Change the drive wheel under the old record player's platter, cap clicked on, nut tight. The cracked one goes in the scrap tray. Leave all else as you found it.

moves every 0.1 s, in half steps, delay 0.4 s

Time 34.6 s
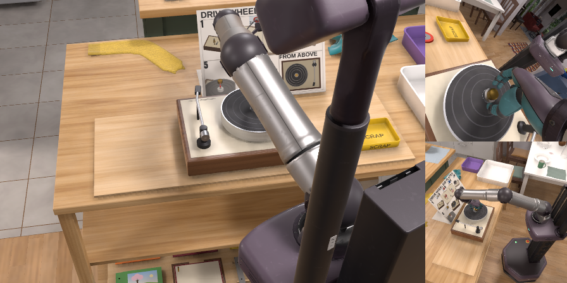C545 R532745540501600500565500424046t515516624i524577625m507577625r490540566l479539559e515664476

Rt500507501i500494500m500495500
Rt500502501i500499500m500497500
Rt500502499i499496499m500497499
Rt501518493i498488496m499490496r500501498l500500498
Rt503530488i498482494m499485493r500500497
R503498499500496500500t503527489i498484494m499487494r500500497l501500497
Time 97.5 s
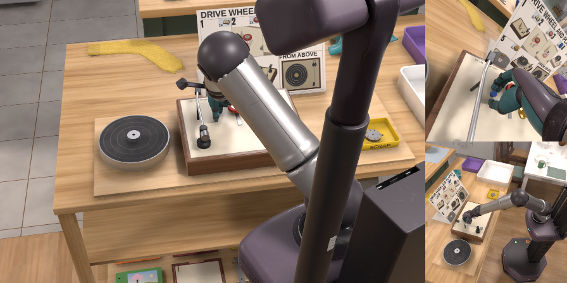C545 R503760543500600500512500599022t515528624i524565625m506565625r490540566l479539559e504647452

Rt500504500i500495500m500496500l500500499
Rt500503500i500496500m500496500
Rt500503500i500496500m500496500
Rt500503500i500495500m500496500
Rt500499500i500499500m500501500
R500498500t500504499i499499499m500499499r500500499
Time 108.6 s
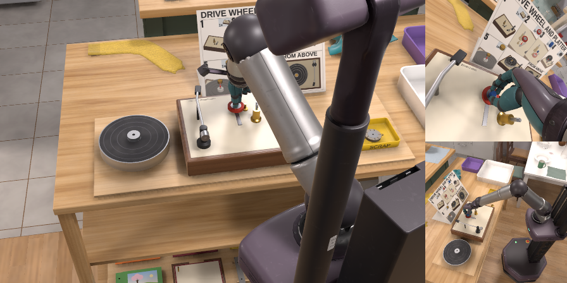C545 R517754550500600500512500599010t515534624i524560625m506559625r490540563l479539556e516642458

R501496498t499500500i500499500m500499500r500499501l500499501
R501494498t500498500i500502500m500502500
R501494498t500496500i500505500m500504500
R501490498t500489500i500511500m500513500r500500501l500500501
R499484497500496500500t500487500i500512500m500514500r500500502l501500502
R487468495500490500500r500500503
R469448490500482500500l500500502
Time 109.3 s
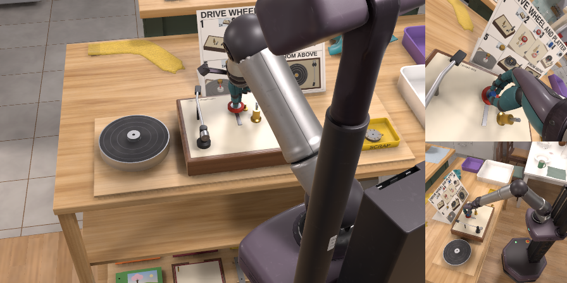C545 R517754550500600500512500599012t515533624i524560625m506560626r490540561l478539555e516642458

R442434485500472500500i500502500r500500502l500500502
R412432478500464500500r500500502
R389444470500458500500
R371460465500454500500
R364476461500452500500
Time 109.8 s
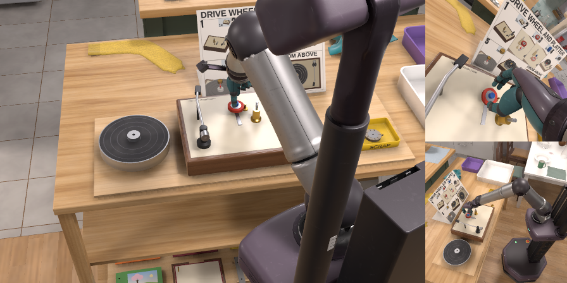C545 R515749550500600500507500600039t515520624i524574625m506575626r490540564l479539558e518639456

R359492458499452502500
R361508455499452502500
R365526455499452502500
R368544458502452501500
R370558462501454503500
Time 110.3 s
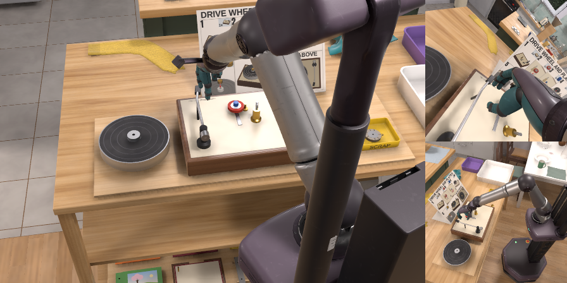C545 R492738544501600500477500597040t515519624i524575625m506575626r490540566l479539559e522633450

R375564467499456502500
R384564471499458502500
R401560476501464503500
R426556481501472503500
R453546486501482503500
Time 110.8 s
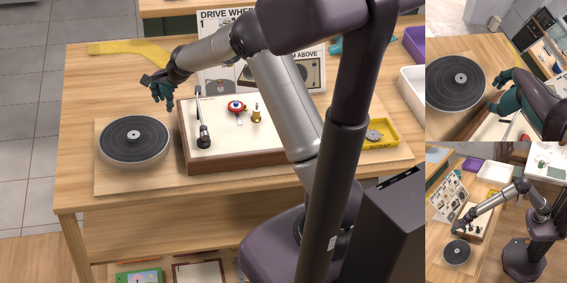C545 R462745535501600500444500583040t515519624i524575625m506575626r490540566l479539559e519639456

R477532492
R492518498
hold
hold
R503498499500500500500
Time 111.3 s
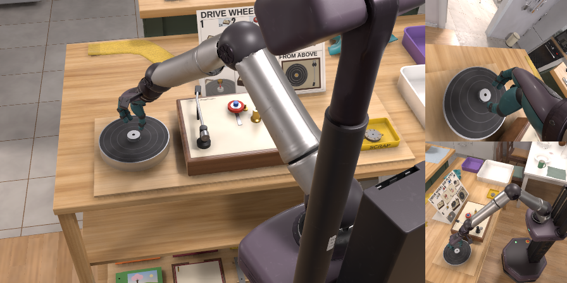C545 R442758531500600500426500567040t515519624i524575625m506575626r490540566l479539559e514651466

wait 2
R504504500
R504512500
R504526500
R502534501
R503536499
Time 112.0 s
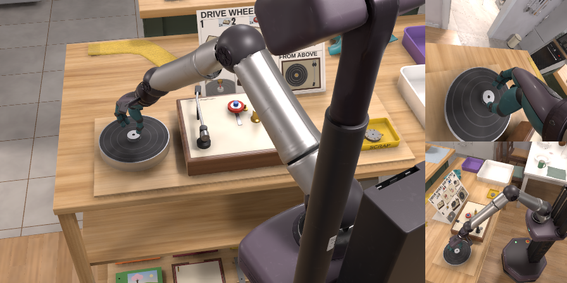C545 R440760530500600500425500566040t515519624i524575625m506575626r490540566l479539559e513653467

R503532499
R504522497
R505514498
R503506499
hold
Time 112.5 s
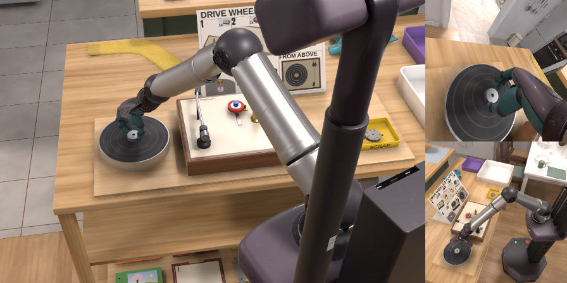C545 R441766531500600500425500566040t515519624i524575625m506575626r490540566l479539559e512656469

hold
Rt500505500i500496500m500495500
hold
Rt500505500i500496500m500495500
R503500499t500505500i500496500m500495500
R503498499t500502500i500496500m500499500
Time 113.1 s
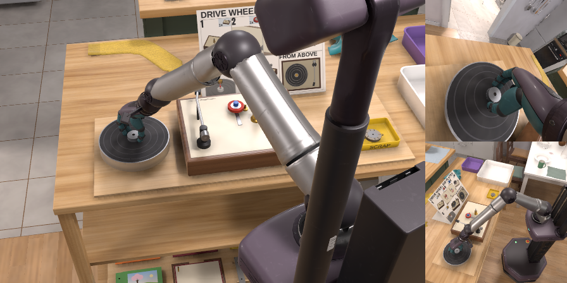C545 R441769531500600500425500566040t515519624i524575625m506574625r490540566l479539559e512658470

Rt500500499i500496500
R504496497t500507499i499498500m500496499
R504494497t502521495i498492498m500490497r500500498l500500499
R504490497t502527492i498489497m500486495r500500497l501500497
R504482497i499488496r500500497
R503472499t502527491i498486496m499484494r500500497l501501497
R502466501t503530489i498485495m499483493r500500497
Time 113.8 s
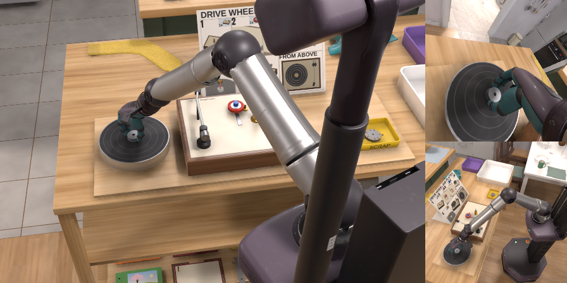C545 R441769530500600500425500566030t515524624i524568626m506569626r490540566l479539559e512658469

R502466501t503533487i498484495m499481492r500500497l500500498
R503470499r500500497l500500498
Rl500500498
R503486499r500501497l500501498
hold
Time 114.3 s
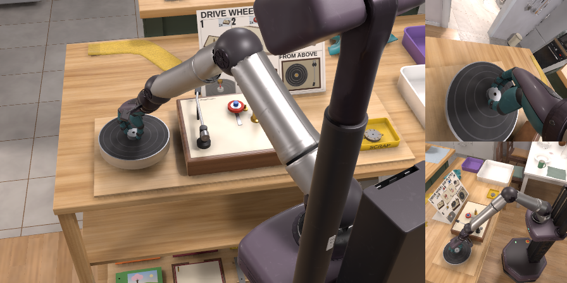C545 R441766530500600500425500566028t515526624i524568625m506569626r490540561l479540555e512656469

hold
R504482500500502500500r499501499l500501499
R507466499500504500500
R513442500500508500500
R524422502500512500500r500502499
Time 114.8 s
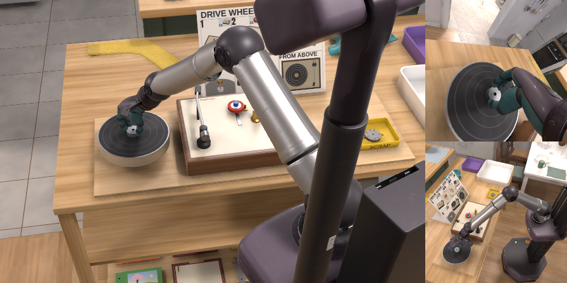C545 R441763530500600500425500566027t515526624i525567625m506569626r491541557l479541552e513654468

R537400504502518501500
R551386507500522500500
R562380508500524500500
R569384507500524500500
R582406508500524500500
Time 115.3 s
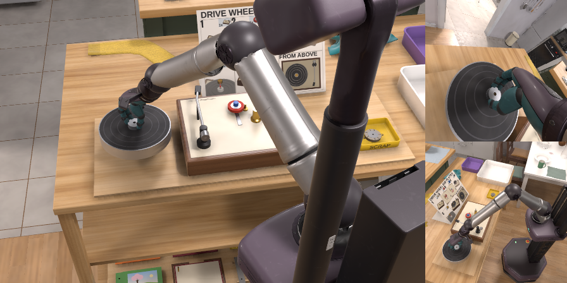C545 R443755531500600500428500570027t515526624i525567625m506569626r490542556l478542551e514649464

R595428510500524500500
R612456510500524500500
R626476511500524500500
R633488510500524500500
R636494509500524500500
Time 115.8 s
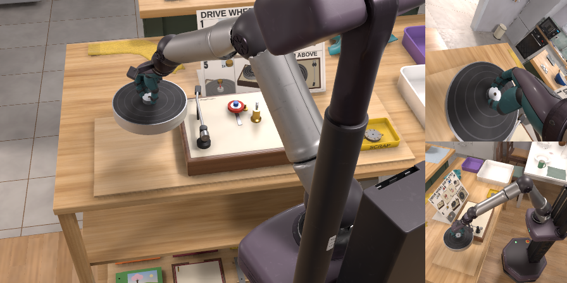C545 R457733532500600500442500581027t515526624i525567625m506569626r490543556l478542551e520635452

R636492509500524500500
R637492510500524500500
R638492513500524500500
R638494513499524497500
R636496514499524497500
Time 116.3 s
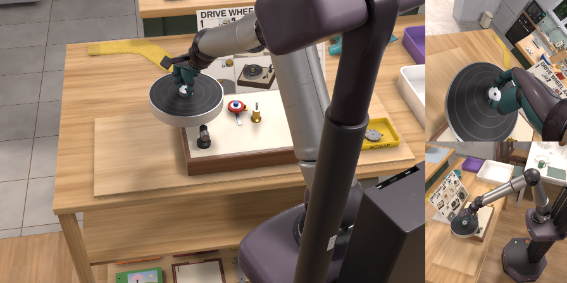C545 R483730535500600500457500590027t515526624i525567625m506569626r490543556l478542551e530628446

R631496514500526500500
R619504514500524500500
R605514511500522500500
R579526509500518500500
R554536504500514500500
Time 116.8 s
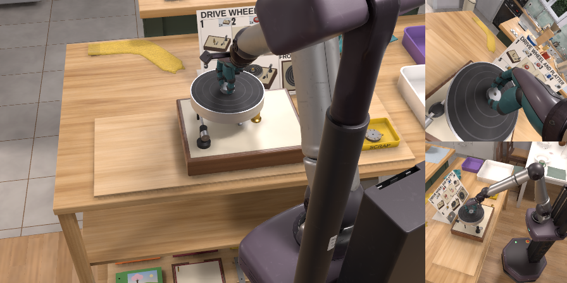C545 R512730537500600500474500597027t515526624i525567625m506569626r490543556l478542551e540624444

R530538500
R513534498501506498500
R504522497
R500512496
R502502496
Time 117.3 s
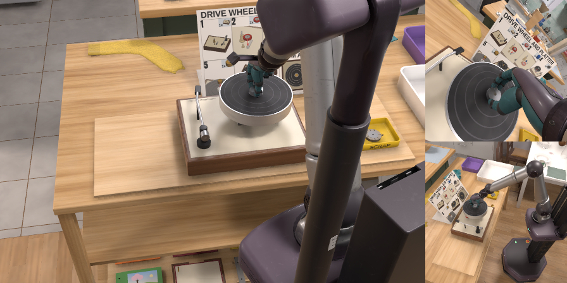C545 R531735540499600500488500599027t515526624i525567625m506569626r490543556l478542551e546624447

hold
hold
hold
R500496500
R500498500
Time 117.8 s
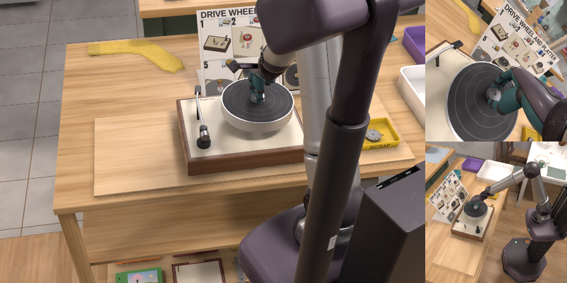C545 R532740540500600500490500599027t515526624i525567625m506569626r490543556l478542551e544626450

R500500500
R501502498
R501504498i497484495
R502504496
hold
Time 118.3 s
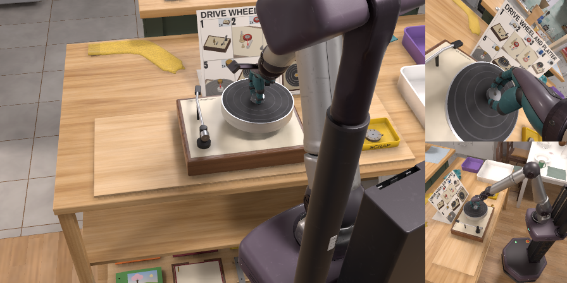C545 R532741540500600500490500599027t515526624i525567625m506569626r490543556l478542551e544626451

R501498498
hold
hold
hold
R501496498
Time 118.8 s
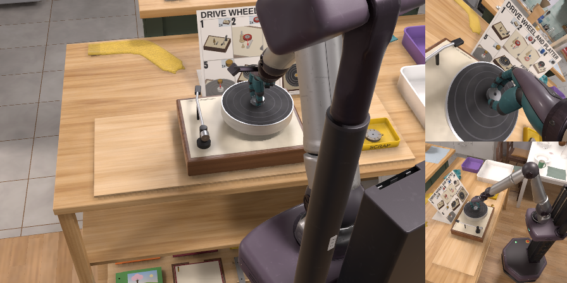C545 R532743540500600500490500599027t515526624i524567625m506569626r490543556l478542551e544627452

R501502498
R501508498
R501514498
R501518498
R501518498
R501514498
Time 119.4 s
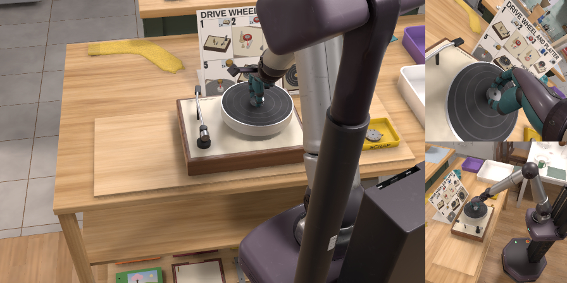C545 R531744540500600500490500599027t515526624i524567625m506569626r490543556l478542551e544627452

R501506498
R501502498
hold
hold
R501500498t502525492i498488496m500485494
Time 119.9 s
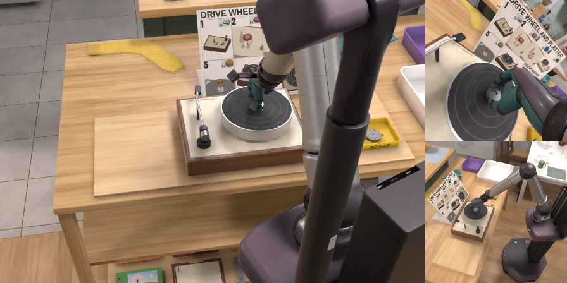C545 R531748540500600500490500599027t515526624i524567625m506569626r490543556l478542551e544629455

R503498499t500509498i499496499m500495498
Rt500499500i500501500m500501500
R500496500t500497500i500503500m500503500
R500488500t500496500i500505500m500505500
R503476499t500487500i500514500m500513500r500498504l500499501
R513462493t500488499i500510500m500509499l501498505
R529452488500504500500t500493500i499506500m500504500r500498507l500499504
R556452480500506500500t500499500r500500504l500499503
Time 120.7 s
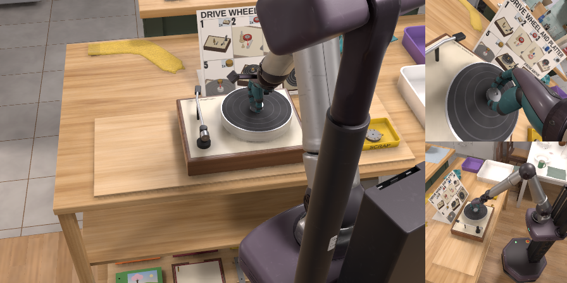C545 R531749540500600500490500599032t515523625i524569625m506571626r490543556l478542551e544629456

R582462474500508500500t500502500m500499500r500500504l500500502
R612484465500508500500r500500502
R630506456499510502500r500500502l500500502
R638530454499510502500r500500502
R637546453500510500500l500500502
